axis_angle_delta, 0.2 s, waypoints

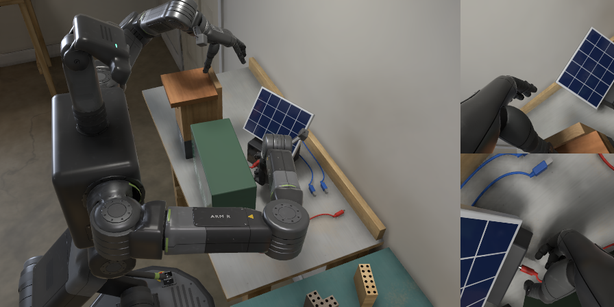R 445 112 63, -18 84 -52, 26 -46 -85, 24, tips 15 22 124, 15 77 126, 6 44 74, -10 40 66, -22 39 60. L 386 307 316, 6 9 -99, -99 -9 -7, 96, tips 15 12 123, 21 -106 124, 4 -106 125, -13 -107 122, -28 -104 102. Base. Camera 92 -760 1049, 20 68 -71, 96 -28 0

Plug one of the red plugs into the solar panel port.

right position: -0.1 0.5 -0.5; rotation: 0.16 -0.81 -0.56 0.1; gripper: 1.9; thumb: 0.0 0.1 0.0; index: 0.0 -0.8 0.0; middle: 0.0 0.0 0.0; ring: 0.0 0.0 0.0; little: 0.0 0.1 -0.1
left position: 0.0 0.0 0.0
base: 0.0 0.0 0.0
